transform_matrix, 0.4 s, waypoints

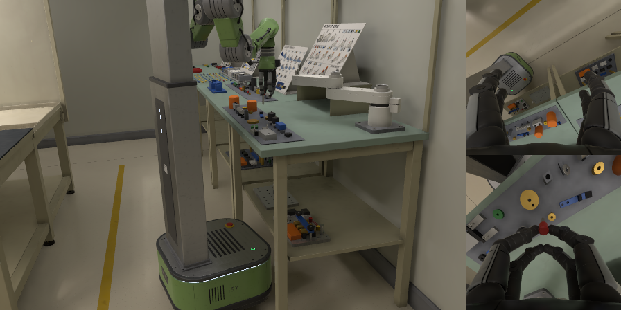R 293 -13 915, -1 1 -100, 69 72 0, 10, tips 19 -12 146, 18 14 146, -18 6 145, -18 -5 146. L 21 539 989, 0 0 -100, 68 73 0, 126, tips 18 74 147, 18 -74 147, -18 -74 147, -18 74 147. Base. Camera -547 -1557 1196, 38 88 -30, 91 -41 -4
right matrix: -0.719 0.695 -0.007 0.293 0.695 0.719 0.012 -0.013 0.013 0.004 -1.000 0.915; gripper: 0.010; thumb: 0.019 -0.012 0.146; index: 0.018 0.014 0.146; middle: -0.018 0.006 0.145; ring: -0.018 -0.005 0.146
left matrix: -0.729 0.685 0.004 0.021 0.685 0.729 -0.004 0.539 -0.006 0.000 -1.000 0.989; gripper: 0.126; thumb: 0.018 0.074 0.147; index: 0.018 -0.074 0.147; middle: -0.018 -0.074 0.147; ring: -0.018 0.074 0.147
base: 0.000 0.000 0.000

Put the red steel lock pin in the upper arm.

right matrix: -0.610 0.792 -0.006 0.376 0.792 0.610 0.002 -0.129 0.005 -0.003 -1.000 0.938; gripper: 0.000; thumb: 0.019 -0.001 0.141; index: 0.018 -0.004 0.138; middle: -0.018 -0.010 0.138; ring: -0.018 0.011 0.138
left matrix: -0.729 0.685 0.003 0.021 0.685 0.729 -0.003 0.539 -0.004 0.000 -1.000 0.989
